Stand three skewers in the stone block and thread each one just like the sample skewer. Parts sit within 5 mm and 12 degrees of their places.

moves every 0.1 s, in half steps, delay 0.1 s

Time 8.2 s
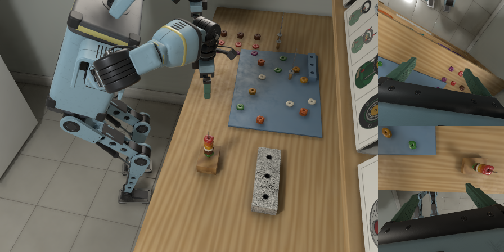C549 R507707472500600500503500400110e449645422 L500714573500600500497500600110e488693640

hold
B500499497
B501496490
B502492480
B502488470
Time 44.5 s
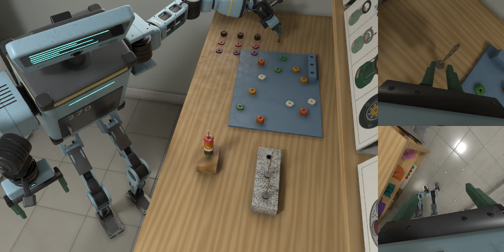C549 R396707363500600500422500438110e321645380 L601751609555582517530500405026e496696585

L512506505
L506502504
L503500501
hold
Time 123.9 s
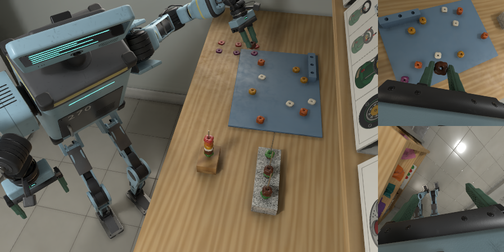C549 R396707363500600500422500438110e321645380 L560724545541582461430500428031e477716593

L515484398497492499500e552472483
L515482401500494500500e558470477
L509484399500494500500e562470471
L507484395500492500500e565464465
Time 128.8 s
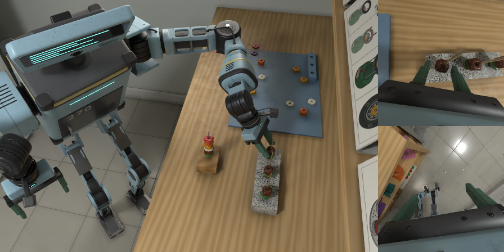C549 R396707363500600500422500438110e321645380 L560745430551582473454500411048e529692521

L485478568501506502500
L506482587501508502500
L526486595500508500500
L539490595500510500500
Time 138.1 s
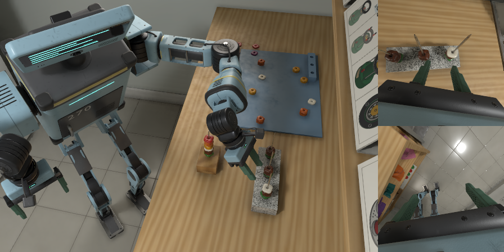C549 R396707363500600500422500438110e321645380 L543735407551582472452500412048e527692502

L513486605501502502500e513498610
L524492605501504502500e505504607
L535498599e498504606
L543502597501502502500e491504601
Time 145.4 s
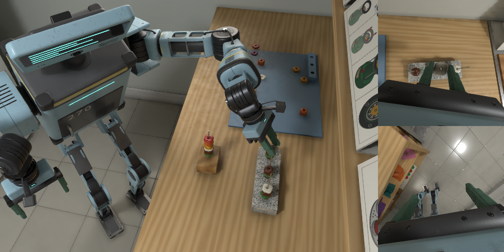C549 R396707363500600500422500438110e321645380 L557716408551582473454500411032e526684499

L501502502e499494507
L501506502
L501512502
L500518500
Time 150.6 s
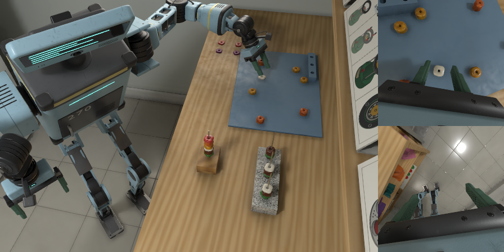C549 R396707363500600500422500438110e321645380 L573752540544582464437500423048e479705594

L496538497
L498540501e497512499
L499532503
L501522502
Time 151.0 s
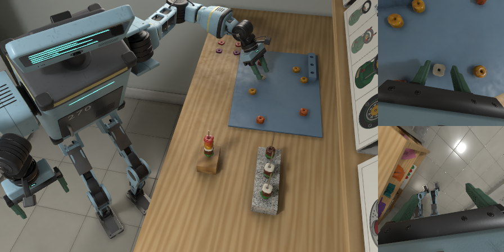C549 R396707363500600500422500438110e321644380 L572759540544582464437500423048e479706594

L500512500
L500504500
hold
hold
L500504500500500500475
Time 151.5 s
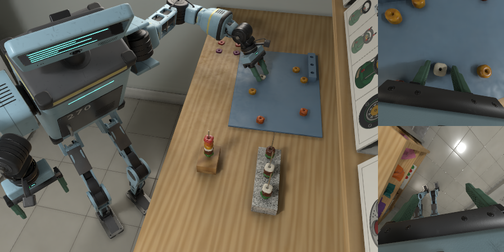C549 R396707363500600500422500438110e321644380 L572761540545582464437500423048e479706594

hold
hold
hold
L499502498501500502500
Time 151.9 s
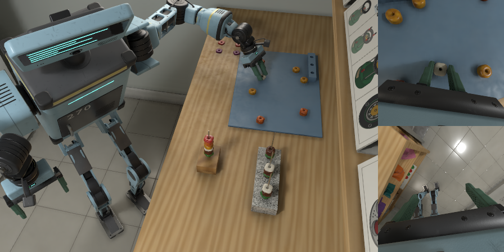C549 R396707363500600500422500438110e321644380 L572761540545582463437500422032e479706594

L498488496
L498470492
L498446479500498500500
L495434464500496500500e510490497
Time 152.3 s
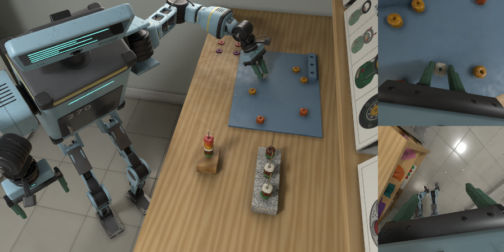C549 R396707363500600500422500438110e321644380 L572754538545582464437500422032e480704594

L493430445500496500500e521494492
L491434429500496500500
L491444417500496500500
L493452411500496500500
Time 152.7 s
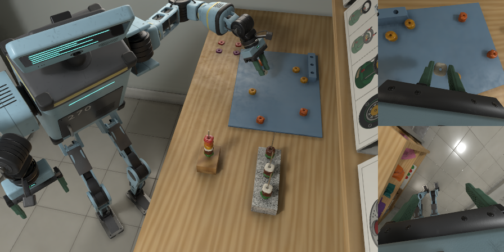C549 R396707363500600500422500438110e321645380 L570740523546582466440500420032e486702592

L492458410500494500500
L492460405
L490462400500496500500e564492454
L487464395500496500500e568490443
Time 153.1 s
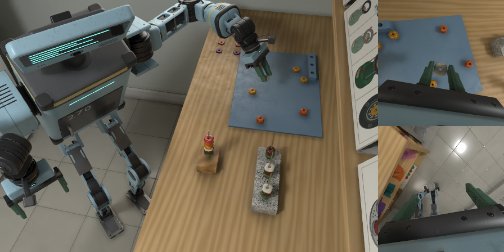C549 R396707363500600500422500438110e321645380 L568732506547582467443500418032e495699586

L487468395500494500500e568486439
L488472396e566486431
L488474401500496500500
L488476401499494498500
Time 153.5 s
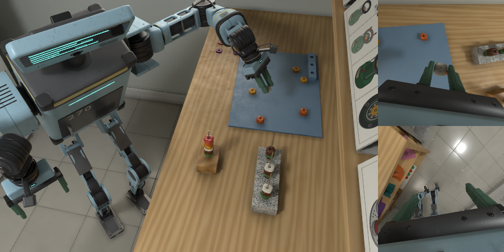C549 R396707363500600500422500438110e321645380 L565725480548582469446500416032e513696568

L489478398499494498500
L490480397500496500500
L493480398500496500500e543480404
L493480398500496500500e537478400
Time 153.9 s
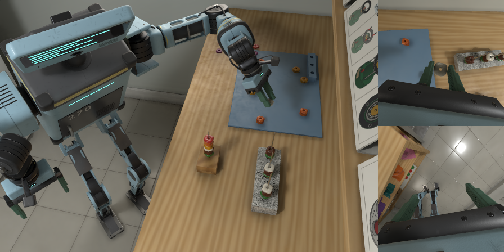C549 R396707363500600500422500438110e321644380 L563720457549582471449500414032e524692548

L491482399500496500500e530478400
L490484402500496500500e522482401
L497486410499496498500e515484410
L504492424499496498500e508488422
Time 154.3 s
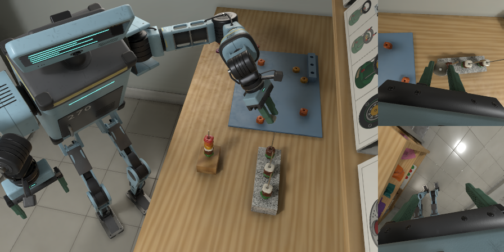C549 R396707363500600500422500438110e321644380 L561716436550582473452500412032e528688526

L509496446e503494445
L508500467e502498468
L503502485e500500487
Le500498496
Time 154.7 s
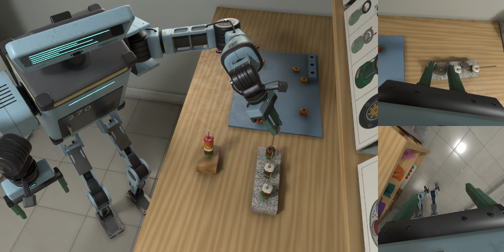C549 R396707363500600500422500438110e321645380 L563716427551582473453500412032e528687518

hold
hold
L499506503
L499512503
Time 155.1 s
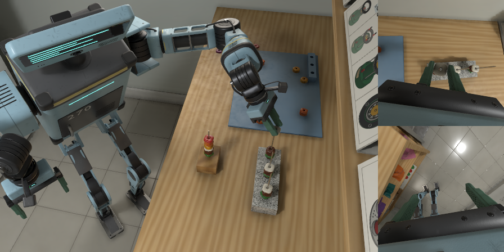C549 R396707363500600500422500438110e321644380 L562717427551582473453500412032e528687518

L499518503
L501524502
L500536500
L500550500
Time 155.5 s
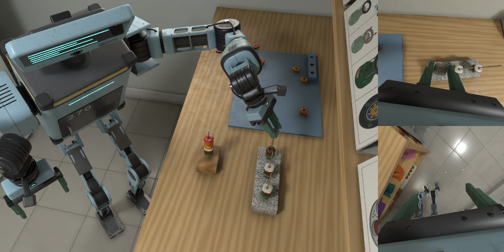C549 R396707363500600500422500438110e321644380 L562722428551582473453500412032e529689519

L500566500
L502576499
L503570501
L501552502
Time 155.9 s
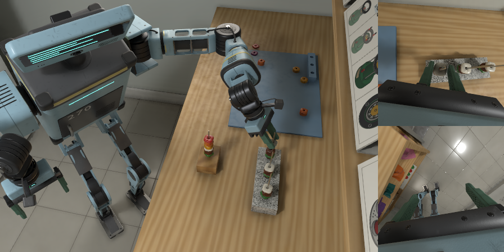C549 R396707363500600500422500438110e321644380 L563737428551582473453500412032e529695520

L499532503
L498516501e500498500
hold
L500504500501498502500
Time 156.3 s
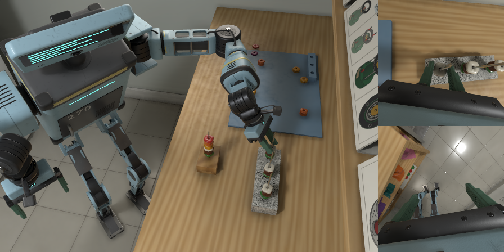C549 R396707363500600500422500438110e321644380 L562741428551582473453500412032e529696520

hold
hold
L500500500500500500500
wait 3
L500500500500500500516
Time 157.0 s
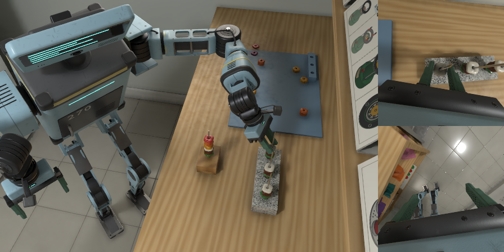C549 R396707363500600500422500438110e321644380 L563741428551582473454500411032e529696520

hold
hold
hold
hold
L489496505
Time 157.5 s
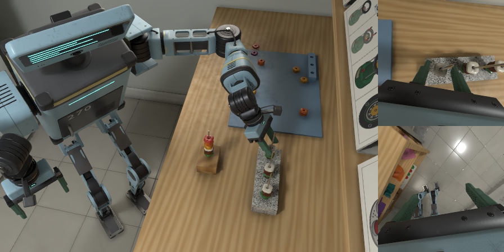C549 R396707363500600500422500438110e321644380 L563741428551582473454500411048e529696520

L476490514
L464482536500498500500
L458476559501494502500
L462478584501490502500
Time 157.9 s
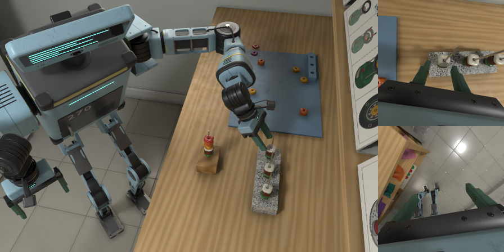C549 R396707363500600500422500438110e321644380 L555738436551582474456500410048e529695527

L471486602500484500500
L485494611500480500500
L494502615501480502500
L502506614503480501500
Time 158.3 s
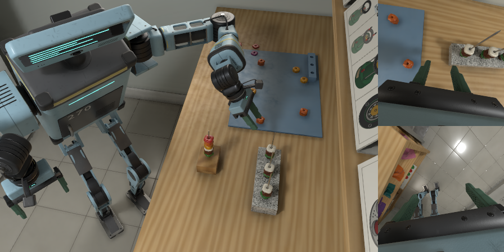C549 R396707363500600500422500438110e321644380 L551736459554582481468499405048e524696547

L509506610502480499500
L512508608500482500500
L514510607501482502500
L515512609501480502500
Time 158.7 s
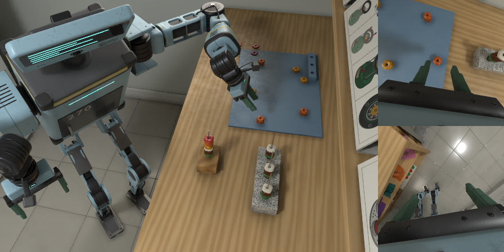C549 R396707363500600500422500438110e321644380 L554738483556582489481500402048e514696566

L514514612500480500500e440506576
L516520611500480500500e437508570
L516526606500482500500e435504562
L514536594502484499500e444500549
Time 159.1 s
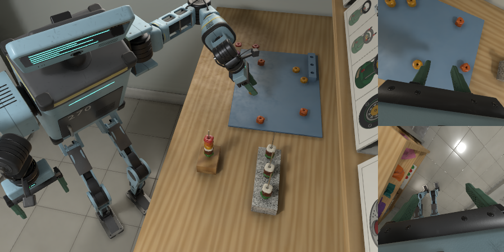C549 R396707363500600500422500438110e321644380 L558742507557582497496499400048e500697581

L509544576503486501500e457502535
L506540546500490500500
L502536521500494500500
L499524507
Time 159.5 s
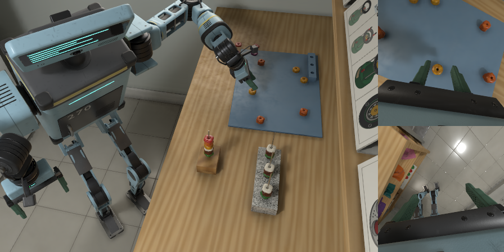C549 R396707363500600500422500438110e321644380 L559751518557582502504500400048e494697586

hold
hold
L500516500
L500532500
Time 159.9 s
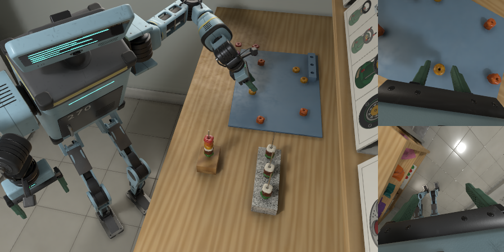C549 R396707363500600500422500438110e321644380 L559753518557582502504500400048e495697586

L500536500
L497532499
L497522499
L499512498
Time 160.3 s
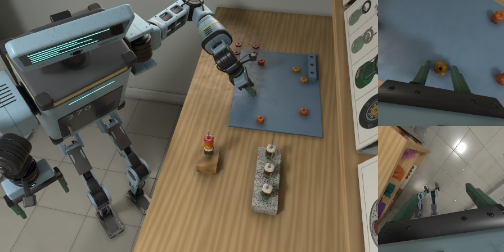C549 R396707363500600500422500438110e321644380 L559760518557582502504500400048e496696585

hold
L500502500
L501502502500500500475
hold
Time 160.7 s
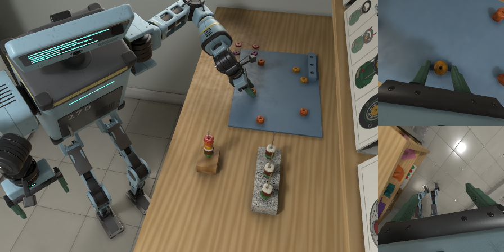C549 R396707363500600500422500438110e321644380 L559761518557582502504500400047e496696585

L500500500
hold
L500496500
L502482499
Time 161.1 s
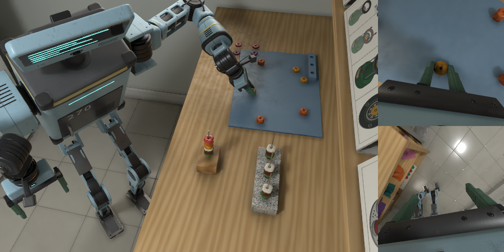C549 R396707363500600500422500438110e321644380 L559760518557582502504500400031e496696585

L502464495
L501442484500504500500e497506504
L499426471500506500500e505508497
L496422453500508500500
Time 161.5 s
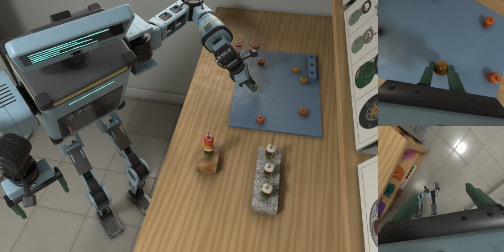C549 R396707363500600500422500438110e321644380 L559749515557582501501500400031e496697585

L495426433500512500500
L495432415500512500500
L496440403500512500500
L495450397500512500500
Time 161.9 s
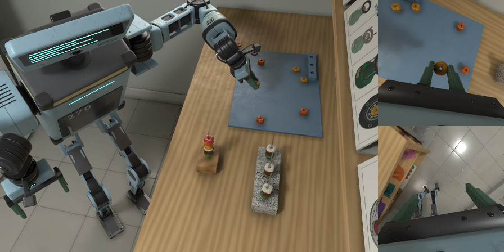C549 R396707363500600500422500438110e321644380 L558733497557582495492500400031e508696574

L493458398500512500500
L494464395500512500500
L492470396500512500500
L490474393499512498500
